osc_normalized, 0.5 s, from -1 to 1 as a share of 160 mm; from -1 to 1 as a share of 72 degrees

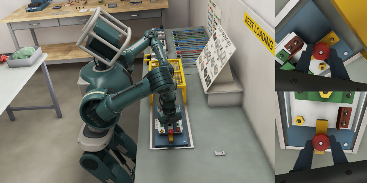R 333 -46 74, 0 0 -100, 93 36 0, 33. L 316 219 74, 0 0 -100, 77 64 0, 33. Base. Camera 381 -1114 986, -15 84 -52, 99 11 -11

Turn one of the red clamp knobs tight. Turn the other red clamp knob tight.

[0.003, -0.001, -0.001, -0.003, 0.001, -0.007, 0.14, 0.001, 0.000, 0.006, 0.003, 0.000, -0.002, 0.14, 0.000, 0.000, 0.000]
